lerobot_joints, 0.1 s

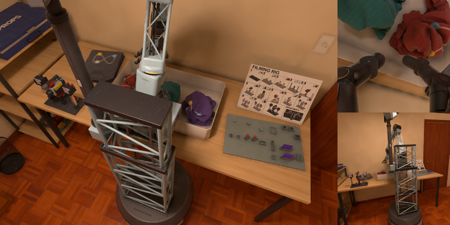R joints 8 17 28 131 -4 35 -93, 495 160 279, -4 9 -100, -42 90 9, 28, tips 0 -27 175, 30 122 159, 0 25 178, -30 125 157. Torso joints 581. Base. Camera -507 -310 1181, 57 22 -79, 36 -93 0
{"j1.pos": 7.7, "j2.pos": 16.8, "j3.pos": 27.5, "j4.pos": 130.9, "j5.pos": -4.0, "j6.pos": 34.5, "j7.pos": -92.8, "grip.pos": 18, "thumb_x.pos": 0.0, "thumb_y.pos": -26.7, "thumb_z.pos": 175.5, "index_x.pos": 30.3, "index_y.pos": 122.1, "index_z.pos": 159.3, "middle_x.pos": 0.0, "middle_y.pos": 24.8, "middle_z.pos": 177.6, "ring_x.pos": -30.3, "ring_y.pos": 124.8, "ring_z.pos": 156.9, "t1.pos": 581.4, "forward.pos": 0.0, "left.pos": 0.0, "turn_left.pos": 0.0}

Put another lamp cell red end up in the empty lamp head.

{"j1.pos": 15.1, "j2.pos": 15.2, "j3.pos": 22.9, "j4.pos": 132.4, "j5.pos": -1.6, "j6.pos": 33.4, "j7.pos": -92.6, "grip.pos": 19, "thumb_x.pos": 0.0, "thumb_y.pos": -26.8, "thumb_z.pos": 175.4, "index_x.pos": 30.3, "index_y.pos": 125.6, "index_z.pos": 156.0, "middle_x.pos": 0.0, "middle_y.pos": 24.9, "middle_z.pos": 177.5, "ring_x.pos": -30.3, "ring_y.pos": 124.0, "ring_z.pos": 157.2, "t1.pos": 581.4, "forward.pos": 0.0, "left.pos": 0.1, "turn_left.pos": 0.0}
